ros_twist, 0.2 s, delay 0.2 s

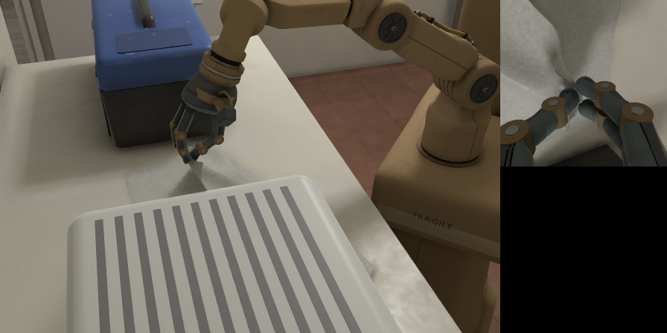R 442 -315 101, 34 -26 -90, 69 -58 43, 0, tips 0 -10 123, 10 1 124, -10 2 123. Camera 963 106 567, -69 -41 -60, -50 86 -2

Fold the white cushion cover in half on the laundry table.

twist: {linear: {x: -0.013, y: -0.087, z: -0.054}, angular: {x: 0.14, y: -0.25, z: -0.61}}
gripper: {position: 0.000}
thumb: {thumb_x: 0.000, thumb_y: 0.000, thumb_z: 0.000}
index: {index_x: 0.000, index_y: 0.000, index_z: 0.000}
middle: {middle_x: 0.000, middle_y: 0.000, middle_z: 0.000}
